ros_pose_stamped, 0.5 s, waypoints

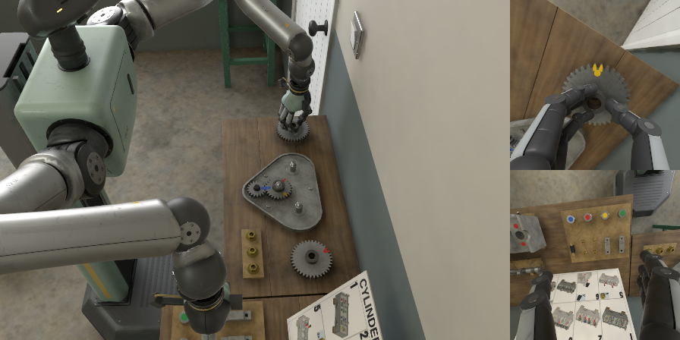R 354 -501 284, 0 0 -100, 0 100 0, 126, tips 0 -75 145, 23 74 147, 0 74 147, -23 74 147. L 577 244 53, -5 -2 -100, 89 45 -5, 31, tips 0 24 144, 23 -5 146, 0 -25 147, -23 -7 146. Base. Camera 432 -778 1093, 1 62 -78, 100 -2 -1
right_pose: {position: {x: 0.3541, y: -0.5009, z: 0.2837}, orientation: {x: 0.000, y: -1.000, z: -0.001, w: 0.001}}
right_gripper: {position: 0.1261}
right_thumb: {thumb_x: 0.0000, thumb_y: -0.0753, thumb_z: 0.1451}
right_index: {index_x: 0.0230, index_y: 0.0736, index_z: 0.1467}
right_middle: {middle_x: 0.0000, middle_y: 0.0736, middle_z: 0.1467}
right_ring: {ring_x: -0.0230, ring_y: 0.0736, ring_z: 0.1467}
left_pose: {position: {x: 0.5767, y: 0.2443, z: 0.0531}, orientation: {x: -0.526, y: -0.850, z: 0.020, w: 0.015}}
left_gripper: {position: 0.0311}
left_thumb: {thumb_x: 0.0000, thumb_y: 0.0237, thumb_z: 0.1438}
left_index: {index_x: 0.0230, index_y: -0.0053, index_z: 0.1456}
left_middle: {middle_x: 0.0000, middle_y: -0.0251, middle_z: 0.1470}
left_ring: {ring_x: -0.0230, ring_y: -0.0069, ring_z: 0.1464}
base: {forward: 0.0000, left: 0.0000, turn_left: 0.000}

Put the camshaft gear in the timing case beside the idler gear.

right_pose: {position: {x: 0.3538, y: -0.5011, z: 0.2835}, orientation: {x: 0.000, y: -1.000, z: 0.000, w: 0.001}}
left_pose: {position: {x: 0.5766, y: 0.2386, z: 0.0811}, orientation: {x: -0.518, y: -0.855, z: 0.020, w: 0.017}}
left_gripper: {position: 0.0161}
left_thumb: {thumb_x: 0.0000, thumb_y: -0.0046, thumb_z: 0.1311}
left_index: {index_x: 0.0230, index_y: 0.0056, index_z: 0.1405}
left_middle: {middle_x: 0.0000, middle_y: -0.0041, middle_z: 0.1397}
left_ring: {ring_x: -0.0230, ring_y: 0.0098, ring_z: 0.1380}
